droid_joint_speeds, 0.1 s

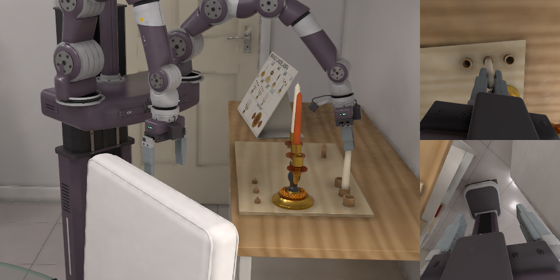R joints -14 7 42 114 0 17 14, 328 -122 196, 0 0 -100, 0 -100 0, 94. L joints 26 44 25 70 -1 29 4, 529 417 172, 18 10 -98, 48 -88 0, 15. Torso joints 811. Base. Camera 1423 -1092 751, -66 68 -32, 71 70 2

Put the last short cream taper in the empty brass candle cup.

[0.00, 0.00, 0.00, -0.01, 0.00, 0.01, 0.01, 0.00, 0.01, -0.10, -0.05, 0.04, 0.01, 0.11, -0.01, 1.00, -0.001, 0.000, 0.000, 0.00]
